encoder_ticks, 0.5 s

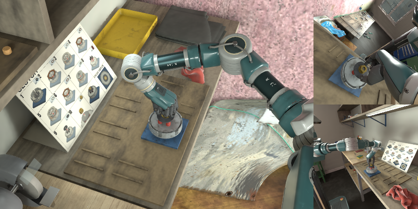R joints 99 42 -115 66 -66 112 16, 520 -317 115, -1 1 -100, -100 -8 1, 20, tips 15 23 125, 16 71 126, 6 44 74, -10 41 65, -22 39 59. Torso joints 710. Base. Camera 246 503 1084, 24 -64 -73, -94 -35 0
3176,2530,744,2794,1302,3324,2231,20,15,23,125,16,71,126,6,44,74,-10,41,65,-22,39,59,710,0,0,2048

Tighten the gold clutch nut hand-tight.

3287,2566,632,3112,975,3216,1742,20,15,23,125,15,71,126,6,44,74,-10,40,66,-21,39,58,711,0,0,2048
